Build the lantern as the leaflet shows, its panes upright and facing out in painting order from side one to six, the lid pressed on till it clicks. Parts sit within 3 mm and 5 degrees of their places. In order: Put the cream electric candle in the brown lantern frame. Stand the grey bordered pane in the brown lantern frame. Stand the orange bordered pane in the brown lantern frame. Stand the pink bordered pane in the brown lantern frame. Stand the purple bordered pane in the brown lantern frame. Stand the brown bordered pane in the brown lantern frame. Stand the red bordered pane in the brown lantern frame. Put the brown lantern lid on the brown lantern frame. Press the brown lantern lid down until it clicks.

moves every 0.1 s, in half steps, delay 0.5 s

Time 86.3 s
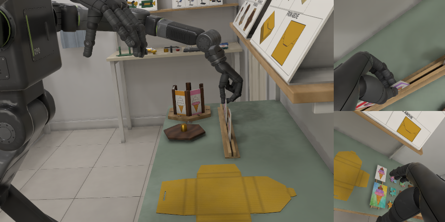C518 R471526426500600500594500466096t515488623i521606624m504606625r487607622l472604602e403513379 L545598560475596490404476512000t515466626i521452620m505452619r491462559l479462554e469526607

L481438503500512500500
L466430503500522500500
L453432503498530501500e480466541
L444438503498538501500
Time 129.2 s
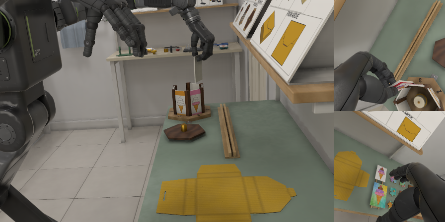C518 R471526426500600500594500466096t515488623i521606624m504606625r487607622l472604602e403514379 L523564592480597513423476559000t515465625i521452620m505452619r491462559l479462554e445506637

L463504547498538501500
L468504540498534501500e481502511
L473502531499526503500e486498507
L483502520498516501500
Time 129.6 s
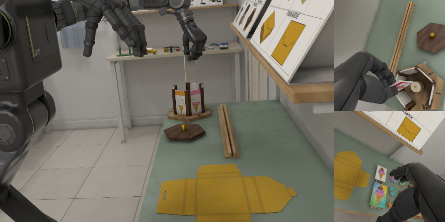C518 R471526426500600500594500466096t515488623i521606624m504606625r487607622l472604602e403514379 L516565602484597517441476577000t515465625i521452620m505452619r491462559l479462554e439508641

L491502509
L498500501500502500500
hold
hold
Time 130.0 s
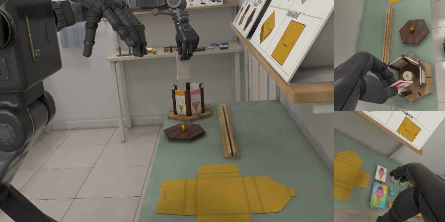C518 R471526426500600500594500466096t515488623i521606624m504606625r487607622l472604602e403513379 L509566610488597520461477589000t515465625i521452620m505452619r491462559l479462554e435509643

hold
L498500501502498499500
L498502501502496499500
L497508499501494497500
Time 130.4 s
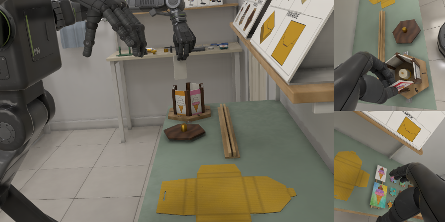C518 R471526426500600500594500466096t515488623i521606624m504606625r487607622l472604602e403513379 L508566612488597520466478591000t515465625i521452620m505452619r491462559l479462554e434509644

L496512497501492497500
L496514497501492497500
L497512499501492497500
L497510499501494497500
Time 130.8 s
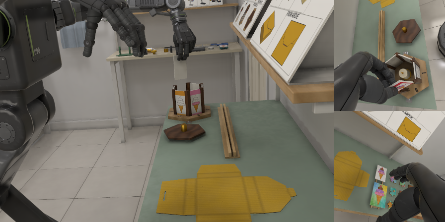C518 R471526426500600500594500466096t515488623i521606624m504606625r487607622l472604602e403513379 L508566612489597520465477591000t515465625i521452620m505452619r491462559l479462554e434509644

L497506499501496497500
hold
L500500500
hold
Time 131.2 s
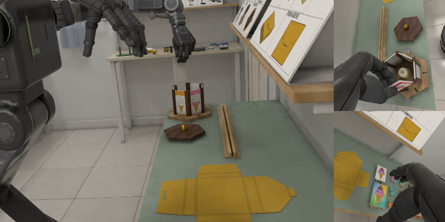C518 R471526426500600500594500466096t515488623i521606624m504606625r487607622l472604602e403513379 L507569612489597520460477589000t515465625i521452620m505452619r491462559l479462554e432510645

hold
hold
L499498498
L499500498497500499500
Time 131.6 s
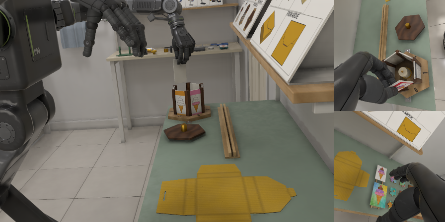C518 R471526426500600500594500466096t515488623i521606624m504606625r487607622l472604602e403513379 L507570612490597520458477588000t515465625i521452620m505452619r491462559l479462554e431510645

L499502498
L500504500
L500504500
L500504500
L499506498
L499506498
L499508498
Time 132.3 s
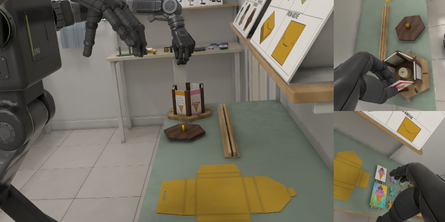C518 R471526426500600500594500466096t515488623i521606624m504606625r487607622l472604602e403513379 L507571612490598519458478588000t515465625i521452620m505452619r491462559l479462554e431511645

L498508501
hold
hold
hold
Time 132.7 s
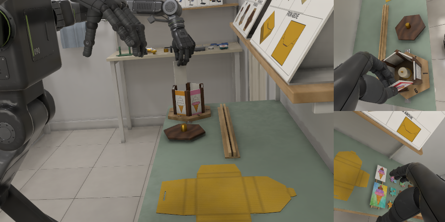C518 R471526426500600500594500466096t515488623i521606624m504606625r487607622l472604602e403513379 L507572612490598519458478588000t515465625i521452620m505452619r491462559l479462554e431511645

L502504499
L504510498501500502500
L504518498
L501524497
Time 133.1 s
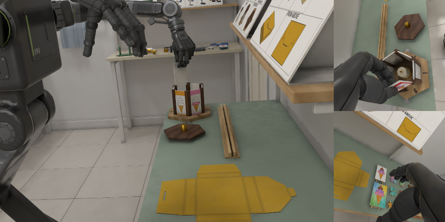C518 R471526426500600500594500466096t515488623i521606624m504606625r487607622l472604602e403513379 L507573612490598519458478588000t515465625i521452620m505452619r491462559l479462554e431511645

L499530498
L499534498
L500536500
L502536499
L500536500
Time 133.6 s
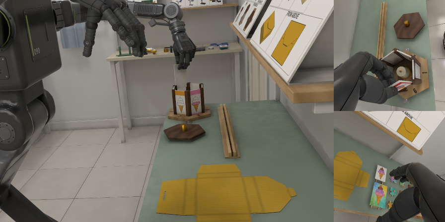C518 R471526426500600500594500466096t515488623i521606624m504606625r487607622l472604602e403513379 L508576612489597520458478588000t515465625i521452620m505452619r491462559l479462554e432512645

L500536500
L500536500e507506496
L500532500e509500496
L500530500e509504496
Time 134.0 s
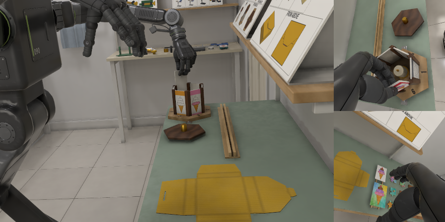C518 R471526426500600500594500466096t515488623i521606624m504606625r487607622l472604602e403513379 L508583612489597520458478588000t515465625i521452620m505452619r491462559l479462554e433514644

L500526500
L500524500
L500520500
L500514500
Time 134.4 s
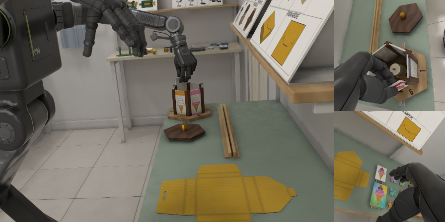C518 R471526426500600500594500466096t515488623i521606624m504606625r487607622l472604602e403513379 L508590612489597520458478588000t515465625i521452620m505452619r491462559l479462554e435515644

L498510501
L498506501
L498504501
hold
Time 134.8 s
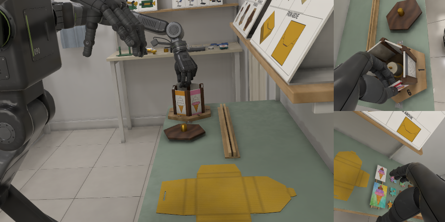C518 R471526426500600500594500466096t515488623i521606624m504606625r487607622l472604602e403513379 L508595612489597520458478588000t515465625i521452620m505452619r491462559l479462554e436516643

hold
Lt500506500i500500501m500501500
Lt501506500i500500501m500501500
Lt502505499i500501500m500499500
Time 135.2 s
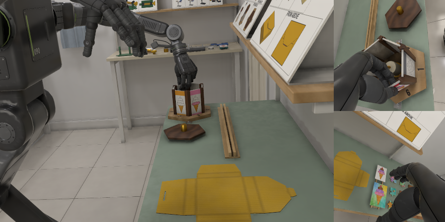C518 R471526426500600500594500466096t515488623i521606624m504606625r487607622l472604602e403513379 L508597612490598520458478588000t515465626i521453620m505452618r491462559l479462554e436517643

Lt502507500i500501499m500499500
Lt499509500
Lt497511500
Lt497511500m500501500
Lt497509500
hold
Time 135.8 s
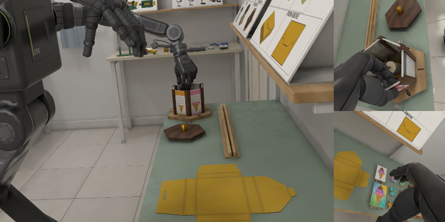C518 R471526426500600500594500466096t515488623i521606624m504606625r487607622l472604602e403513379 L508597612489597520458478588004t516471625i521452621m505452618r491462559l479462554e436517643

hold
L502498495
L504492489
L505472488
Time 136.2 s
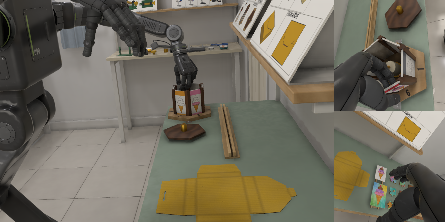C518 R471526426500600500594500466096t515488623i521606624m504606625r487607622l472604602e403513379 L508597612489597520458478588017t514483625i522452621m505451619r491462559l479462554e436517643

L504450489t500498499
L502438495t501497499
L500438496t501496499
L501458497
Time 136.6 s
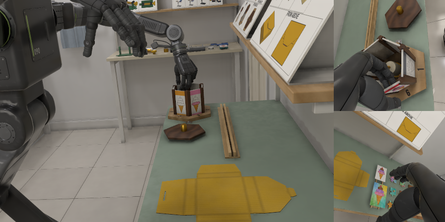C518 R471526426500600500594500466096t515488623i521606624m504606625r487607622l472604602e403513379 L508597612489597520458478588020t512487625i521452620m505452619r491462559l479462554e436517643

L501480497t500498500
Lt500498500
hold
hold
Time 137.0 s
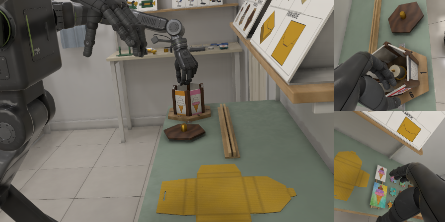C518 R471526426500600500594500466096t515488623i521606624m504606625r487607622l472604602e403513379 L508588610490598520458478588017t513485625i521453620m505452619r491462559l479462554e435515643

hold
L497496486497494499500t502492500i502482505m501481507r500499505l500499505
L496496469497486499500t502497500i502478505m501477507
L491496446496474495500i502478504m501479505
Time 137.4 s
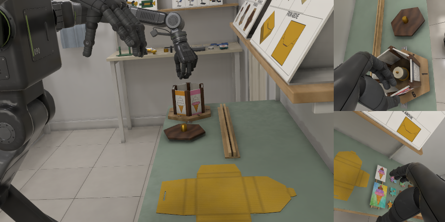C518 R471526426500600500594500466096t515488623i521606624m504606625r487607622l472604602e403513379 L509585610489597520458478588014t513482624i521453620m505452619r491462559l479462554e435514644

L491494431495468494500e489492505
L489492423495464494500r500499501l500499501e493490504
L488490421495462494500e500490500
L488494421495460494500r500499501e504496498
L490492420492460493500r499499501e509496496
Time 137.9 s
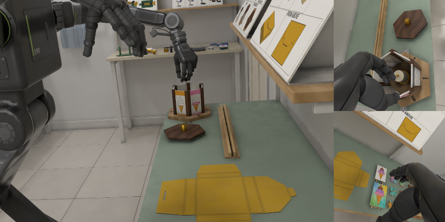C518 R471526426500600500594500466096t515488623i521606624m504606625r487607622l472604602e403513379 L508585605489598517451479585031t515478624i523433625m506431625r491461564l479462559e434514644

L492492419492462493500e516494492
L492494419492462493500r500500501
L494502420495462494500
L495514422497460495500
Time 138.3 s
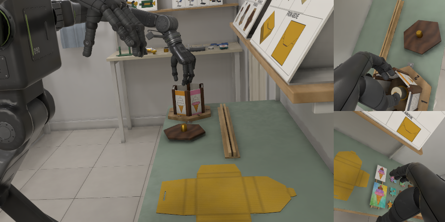C518 R471526426500600500594500466096t515488623i521606624m504606625r487607622l472604602e403513379 L506584590489599512431484571036t515479624i524428625m507428625r491460565l479461560e433512644

L499526425497460495500
L500532427497460495500
L501534428496460493500
L501532430498460492500
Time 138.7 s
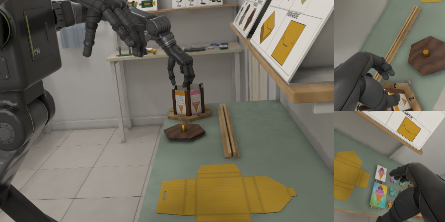C518 R471526426500600500594500466096t515488623i521606624m504606625r487607622l472604602e403513379 L504583575492600505415491552036t515479624i524428625m507428625r490460566l479461560e438512642

L501532430498462492500e565532437
L502536432499462494500
L501548448498466496500
L499556467498472496500
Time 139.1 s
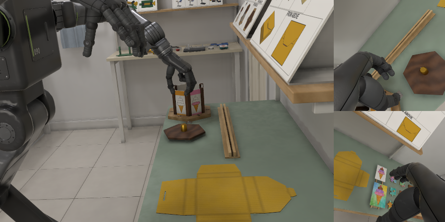C518 R471526426500600500594500466096t515488623i521606624m504606625r487607622l472604602e403513379 L504589560494600502405494529036t515479624i524428625m507428625r490460566l479461560e448516634

L498554487498480496500
L498544496501488497500
L499524503
L498510501500498500500
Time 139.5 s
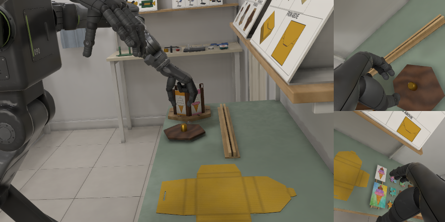C518 R471526426500600500594500466096t515488623i521606624m504606625r487607622l472604602e403513379 L504596548498600500400498506036t515479624i524428625m507428625r490460566l479461560e460523622

hold
hold
hold
hold
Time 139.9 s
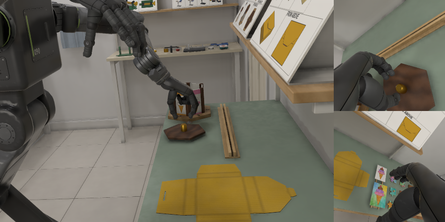C518 R471526426500600500594500466096t515488623i521606624m504606625r487607622l472604602e403513379 L504605546500600500400500496036t515479624i524428625m507428625r490460566l479461560e462530618

hold
L499498503
hold
hold
L501500502
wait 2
L498504501
L498512501
L498522501e504506494
L498528501
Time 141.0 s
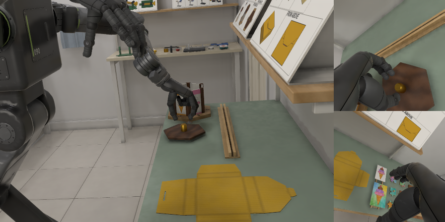C518 R471526426500600500594500466096t515488623i521606624m504606625r487607622l472604602e403513379 L505605546500600500400500495036t515479624i524428625m507428625r490460566l479461560e462530618

L498532501
L497532499
L498526501
L498518501
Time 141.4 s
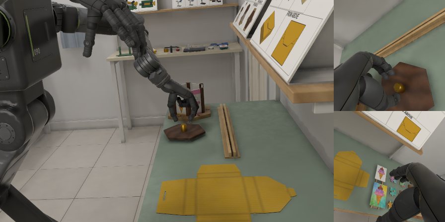C518 R471526426500600500594500466096t515488623i521606624m504606625r487607622l472604602e403513379 L504607546500600500400500495036t515479624i524428625m507428625r490460566l479461560e462531618

hold
L500502500
hold
hold
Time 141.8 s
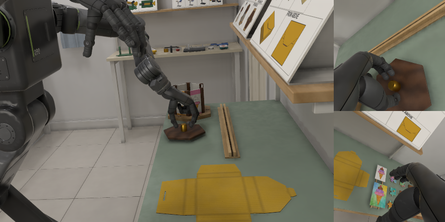C518 R471526426500600500594500466096t515488623i521606624m504606625r487607622l472604602e403513379 L504613546500600500400500495036t515479624i524428625m507428625r490460566l479461560e462534616

hold
Lt500495500i500505500m500505500
hold
Li500505500m500505500
Lt500496500i500505500m500505500
Lt500496500i500505500m500505500
Lt500496500i500505500m500505500
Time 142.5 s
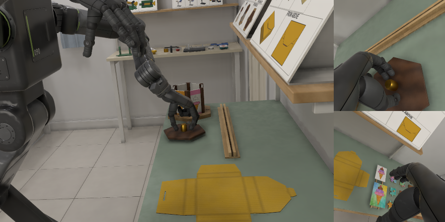C518 R471526426500600500594500466096t515488623i521606624m504606625r487607622l472604602e403513379 L504614546500600500400500495036t515479624i524428625m507428625r490460566l479461560e462535616

Lt500496500i500506500m500505500
Lt500496500i500506500m500501500
Lt500501500i500506500
Lt500493498i499503499m499505498r500500499l500500499
